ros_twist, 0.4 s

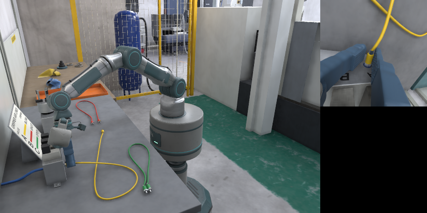R 695 324 54, 2 34 -94, 5 94 34, 17. Base. Camera 769 1195 618, -44 -81 -38, -88 48 -1

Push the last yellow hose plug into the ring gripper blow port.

twist: {linear: {x: -0.003, y: 0.005, z: 0.001}, angular: {x: 0.00, y: 0.00, z: 0.00}}
gripper: {position: 0.018}
cmd_vel: {linear: {x: 0.000, y: 0.000}, angular: {z: 0.000}}
